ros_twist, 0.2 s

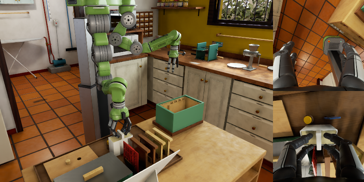R 332 -451 121, 0 0 -100, 55 83 0, 28, tips 18 -22 147, 18 22 146, -18 22 146, -18 -22 147. L 395 354 256, 0 0 -100, 0 -100 0, 126, tips 18 74 147, 18 -74 147, -18 -74 147, -18 74 147. Base. Camera 787 -1255 725, -38 85 -38, 92 40 -1

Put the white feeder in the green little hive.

right_twist: {linear: {x: 0.002, y: 0.003, z: -0.008}, angular: {x: 0.00, y: 0.00, z: 0.00}}
right_gripper: {position: 0.028}
right_thumb: {thumb_x: 0.000, thumb_y: 0.000, thumb_z: 0.000}
right_index: {index_x: 0.000, index_y: 0.000, index_z: 0.000}
right_middle: {middle_x: 0.000, middle_y: 0.000, middle_z: 0.000}
right_ring: {ring_x: 0.000, ring_y: 0.000, ring_z: 0.000}
left_twist: {linear: {x: 0.000, y: 0.000, z: 0.000}, angular: {x: 0.00, y: 0.00, z: 0.00}}
left_gripper: {position: 0.126}
left_thumb: {thumb_x: 0.000, thumb_y: 0.000, thumb_z: 0.000}
left_index: {index_x: 0.000, index_y: 0.000, index_z: 0.000}
left_middle: {middle_x: 0.000, middle_y: 0.000, middle_z: 0.000}
left_ring: {ring_x: 0.000, ring_y: 0.000, ring_z: 0.000}
cmd_vel: {linear: {x: 0.000, y: 0.000}, angular: {z: 0.00}}
